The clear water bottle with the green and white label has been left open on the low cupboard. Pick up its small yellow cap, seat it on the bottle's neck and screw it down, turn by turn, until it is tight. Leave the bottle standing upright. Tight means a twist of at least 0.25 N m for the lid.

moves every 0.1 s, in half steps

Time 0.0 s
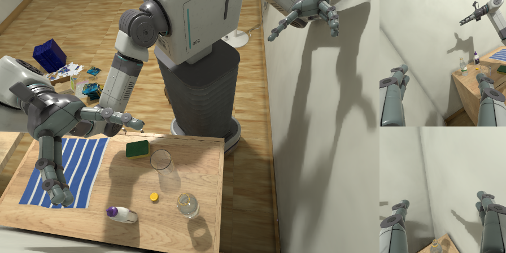C559 R459568280578512438438498422126t500425646i512574647m488574647e407648350 L566590372457512410419539544126t500575645i512426647m488426647e616650485

R501496504 L501498504
R498510505506500504500t500506500i500494500m500494500
R494532508512500511500t500512500i500489500m500489500
R491552510518502515500t500511500i500489500m500489500
R489566510524502519500t500509499i500490499m500490499
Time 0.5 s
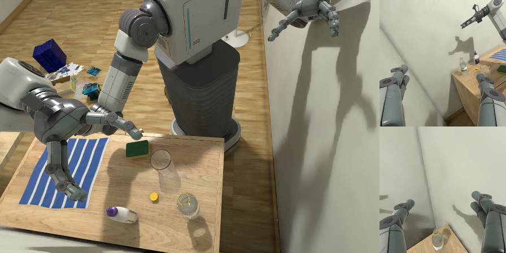C559 R458576280576524439437501422109t500436646i512562647m488562647e405648352 L566590372457512410419539544126t500575645i512426647m488426647e616649485

R487576511527502522500t500507500i500489500m500489500
R486582513529502524500t500506500i500489500m500489500
R487582513529504524500t500506500i500488500m500488500
R487582511530504526500t500506500i500489500m500489500e481496517
R487582511530504526500t500507500i500489500m500489500
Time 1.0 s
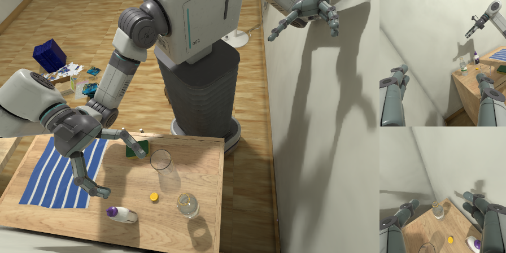C559 R454599283566554447434507425083t500446646i512546647m488546647e399648358 L566590372457512410419539544126t500575645i512426647m488426647e616649486

R487582511530504526500t500508500i500495500m500495500
R487586511528506526500t500509500i500495500m500495500e455476528
R489582510528506526500t500509500i500496500m500496500e453472525
R489582510528506526500t500504500i500499500m500499500e455464522
R491582510528506526500t500505499i500493499m500493499e459462516
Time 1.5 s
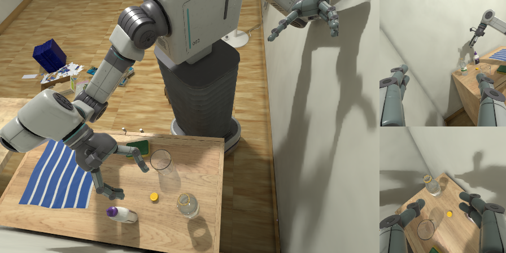C559 R450623285548579462428510431066t500457646i512540647m488540647e389643364 L566590372457512410419539544126t500575645i512426647m488426647e616649486

R493584509526506527500t500502500i500499500m500499500e469466509
R494586506526506527500t500504500i500497500m500497500
R496584506526508527500t500502500i500501500m500501500
R496586506526508527500i500501500m500501500e473448490
R496584506524508528500e476442485
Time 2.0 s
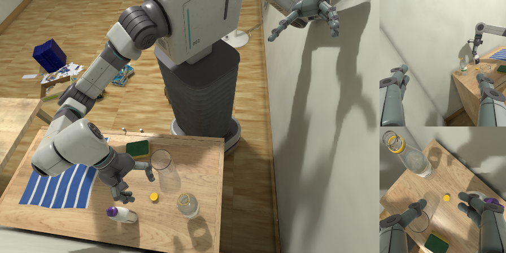C559 R448647286524595481422507438060t500460645i512538647m488538647e383634365 L566590372457512410419539544126t500575645i512426647m488426647e616650485

R496584506524508528500
R499580504522508526500 L499496504
R501574502520508523500
R499568503517506519500
R499560503512504515500
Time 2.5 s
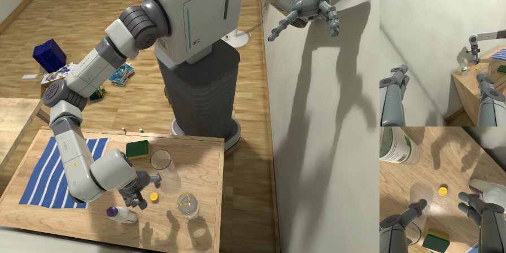C559 R447666287504600498417502444060t500461645i512538647m488538647e382622357 L566590372457512410419539544126t500575645i512426647m488426647e616649486

R499558504505502509500
R499556504
R498552505
R497544503
R499530503
